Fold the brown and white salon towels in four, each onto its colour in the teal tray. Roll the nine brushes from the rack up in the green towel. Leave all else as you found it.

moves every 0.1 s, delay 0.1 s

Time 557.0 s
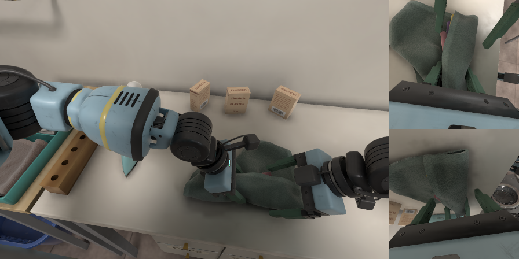C549 R545608297446582522484516403094e634535246 L530615301555583491484500401054e424553311 E509549

R501500503507500499500
R501500506504500499505
R501501509503500499500
R501502511504500500500
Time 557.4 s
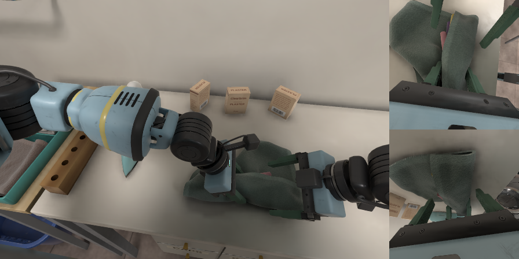C549 R545608299448580529484525404099e635536244 L530615301555583491484500401054e424553311 E509549

R501502510504500500500
R501502508
R500503506500500500500
R498504503497500500503
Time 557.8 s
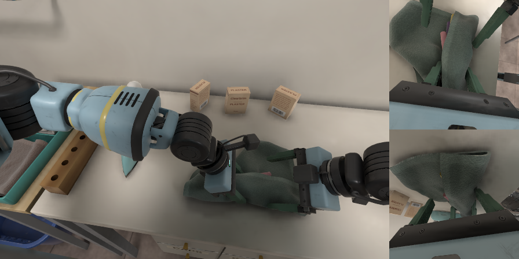C549 R546609303448579532484529405099e634537246 L530615301555583491484500401054e424553311 E509549

R497505502495500501500e494495510
R496505501494500501496e494495510
R496506501494500501500
R495508500494500501500
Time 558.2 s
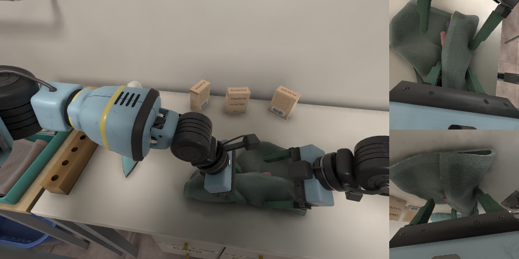C549 R544611304447580526484521404098e632536249 L530615301555583491484500401054e424553311 E509549

R497505500
hold
hold
R500500500
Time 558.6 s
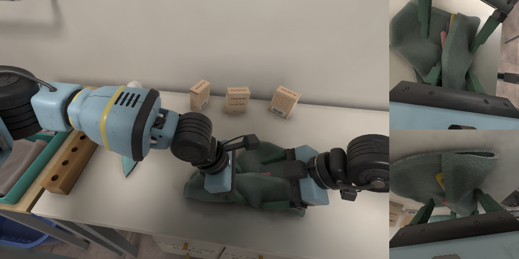C549 R543613304446581523484517403098e631537252 L530615301555583491484500401054e424553312 E509549

hold
R499501500499500500494
R498502499498500500500
R497502498497500500489
R498502498497500500500
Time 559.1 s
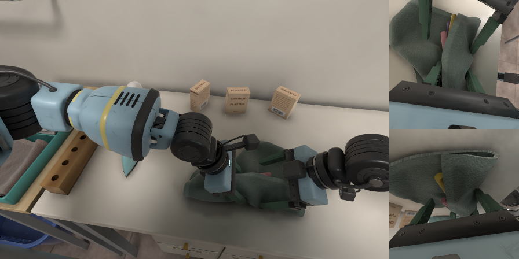C549 R543614304446582522484515402098e630537252 L530615301555583491484500401054e424553311 E509549

R498502498497500501484
R498502498497500501500
R498501498497500500495
R499501498498500500500
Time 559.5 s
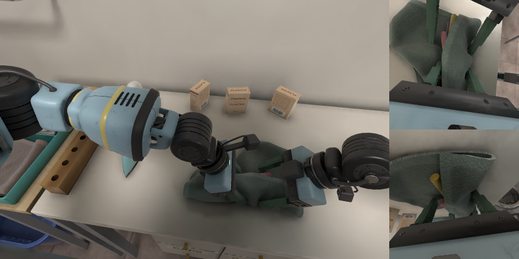C549 R542614303446582518484510402077e630537253 L530615301555583491484500401054e424553312 E509549

R499501498498500500496
R499501498498500500500
R499501498498500501495
R500501498498500501500
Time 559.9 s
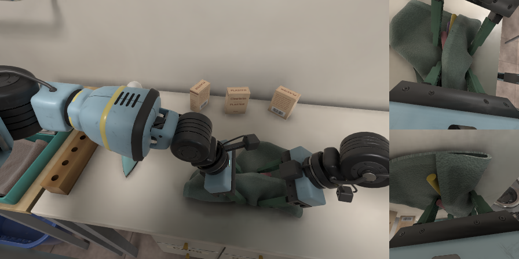C549 R541615302445582515484507402068e629537254 L530615301555583491484500401054e424553311 E509549

R500501498498500500496
R499501498497500500500
R499501498497500500497
R500501498
